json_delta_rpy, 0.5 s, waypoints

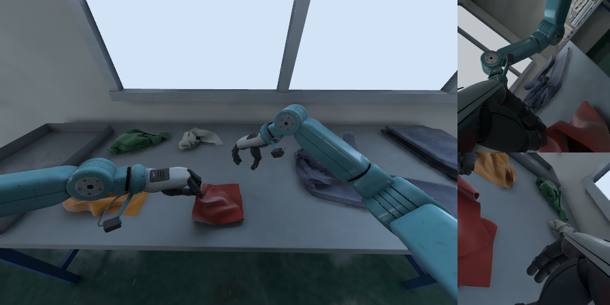R 590 -60 85, -1 1 -100, 50 86 0, 42, tips 15 18 124, 21 75 125, 4 75 125. L 455 91 107, 26 -42 -87, -18 86 -47, 0, tips 15 -43 124, 21 -54 127, 5 -42 123. Base. Head 0 40. Camera 199 0 466, 77 0 -64, 0 -100 0

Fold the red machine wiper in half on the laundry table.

{"right": {"position": {"x": -3.7, "y": -40.8, "z": 21.2}, "rotation": {"roll": 7.3, "pitch": 11.0, "yaw": -5.9}, "grip": 0.49, "thumb": {"thumb_x": -0.1, "thumb_y": -3.2, "thumb_z": 0.0}, "index": {"index_x": 0.0, "index_y": 2.6, "index_z": 0.0}, "middle": {"middle_x": 0.0, "middle_y": 3.5, "middle_z": 0.0}}, "left": {"position": {"x": 11.0, "y": -8.9, "z": 43.0}, "rotation": {"roll": 1.1, "pitch": 0.4, "yaw": -5.5}, "thumb": {"thumb_x": 4.0, "thumb_y": -29.0, "thumb_z": -14.5}, "index": {"index_x": -2.5, "index_y": 23.7, "index_z": -10.7}, "middle": {"middle_x": 0.0, "middle_y": 5.1, "middle_z": -3.0}}, "base": {"forward": 0.1, "left": 0.0, "turn_left": 0.0}}
